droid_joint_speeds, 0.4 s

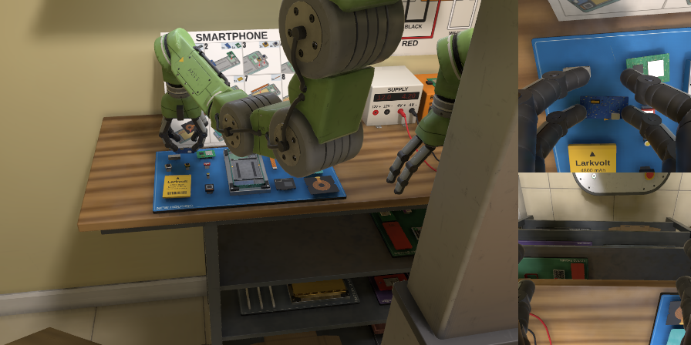R joints -37 -67 76 109 106 164 52, 238 -80 139, 0 0 -100, 0 100 0, 126, tips 18 -74 147, 18 74 147, -18 74 147, -18 -74 147. L joints 22 9 49 45 43 -115 99, 582 383 66, 17 -2 -99, -13 -99 -1, 24, tips 18 20 147, 18 -20 147, -18 -24 147, -18 24 147. Torso joints 720. Camera -478 404 691, 81 -16 -56, -18 -98 2

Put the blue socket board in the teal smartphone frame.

[0.00, 0.01, 0.01, -0.02, 0.00, 0.00, 0.00, 0.00, 0.000, 0.000, 0.000, 0.000, 0.000, 0.000, 0.000, 0.000, 0.000, 0.000, 0.000, 0.000, -0.25, -1.00, 0.62, 0.55, 0.08, -0.29, 0.52, 0.80, 0.000, 0.000, 0.000, 0.000, 0.000, 0.000, 0.000, 0.007, -0.002, 0.000, -0.008, -0.003, 0.000]
